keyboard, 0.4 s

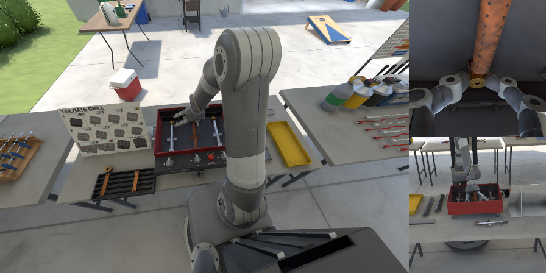R -78 681 611, -19 90 39, -97 -11 -22, 17, tips 0 -22 175, 30 118 163, 0 18 177, -30 115 165. Base. Head -15 55. Camera 773, 0 82 57, 100 0 0

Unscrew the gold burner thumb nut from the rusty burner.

> q12 x15 index 0 -9 6 ring 0 -7 5
